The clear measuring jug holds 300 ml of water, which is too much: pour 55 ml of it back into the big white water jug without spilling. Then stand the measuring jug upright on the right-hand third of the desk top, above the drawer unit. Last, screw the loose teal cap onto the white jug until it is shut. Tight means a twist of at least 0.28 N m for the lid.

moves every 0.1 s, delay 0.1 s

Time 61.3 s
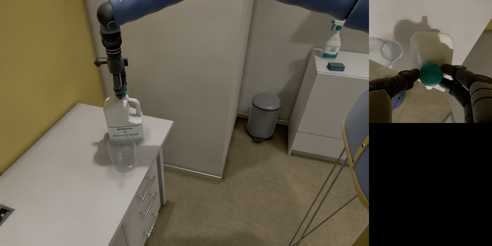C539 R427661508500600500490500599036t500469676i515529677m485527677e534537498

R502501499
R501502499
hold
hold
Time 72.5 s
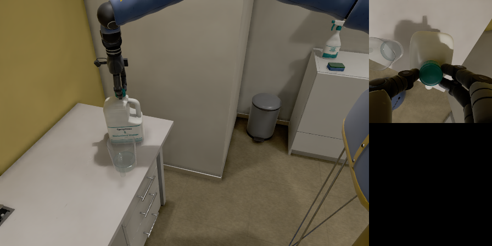C539 R427661508500600500490500599036t500469676i515529677m485526677e534537499

R502501499
R502501499
R502502499
hold
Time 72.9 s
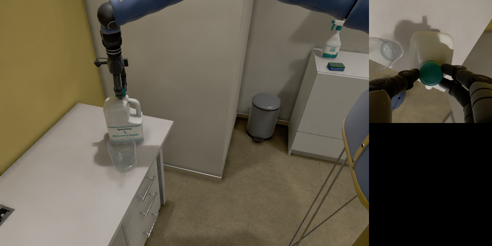C539 R427661507500600500490500599036t500469676i515529677m485526677e534537499

R503501500
R503500501
R503500502
R504499502
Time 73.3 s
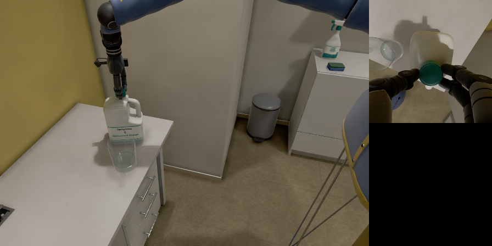C539 R427661507500600500490500599036t500469676i515529677m485526677e534537499

R503499501
R502500499
R502501499
R502502499
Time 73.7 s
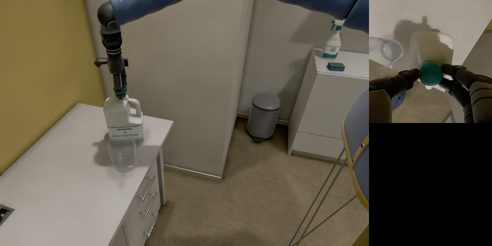C539 R428661507500600500490500599036t500469676i515529677m485526677e534536499

hold
hold
R503501500
R504501500t500529488m500482495
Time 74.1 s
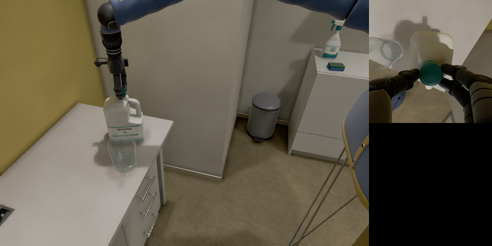C539 R428661507500600500490500599036t500469676i515529677m485526677e534537499

R504501501
R504499501
R503499499
R502500498
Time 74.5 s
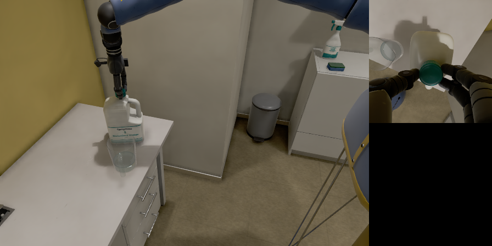C539 R428661507500600500490500599036t500469676i515529678m485526678e534536499

hold
hold
R503501499499505500500
R503503499499518500500
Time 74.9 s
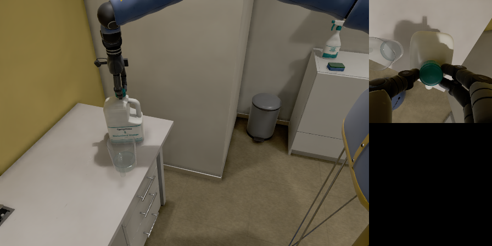C539 R428661507499600500492500600036t500469676i515529678m485527678e534536499

R503505499499529499500
R503505499500534499500
R503506499500534499500
R503506499499534500500
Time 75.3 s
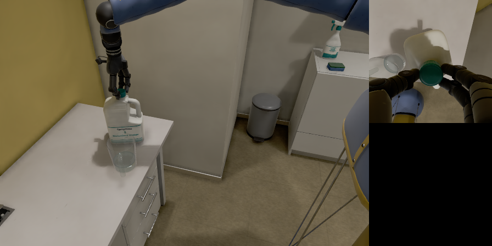C539 R427661507500600501536499593036t500470676i515529678m485526678e534541500

R503506500499534500500
R504506500499534500500
R503506500499533500500
R504506500499534499500
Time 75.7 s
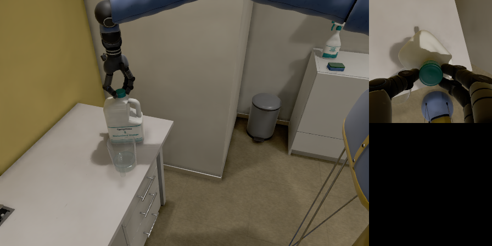C539 R427661507500600500575500566036t500469676i515529677m485526677e534546502

R504506500499534499500t500528489m500481493
R504506500500534500500
R504506500500534500500
R504506500500534500500
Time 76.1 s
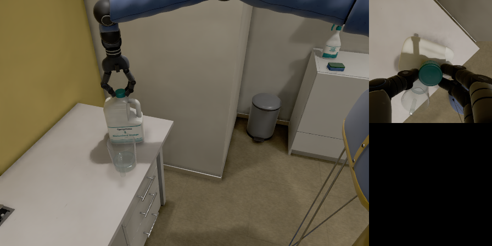C539 R427662507500600500597500523036t500468676i515528677m485525677e535550503

R504506500500534500500
R504506500500534500500
R504506501500534499500
R504505501500534499500
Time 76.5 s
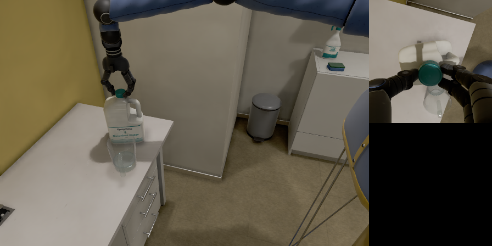C539 R427662507500600500597500474036t500468676i515528677m485525677e535554503

R504506500500534500500
R505506500500534500500
R505506500500534500500
R505506500500534499500
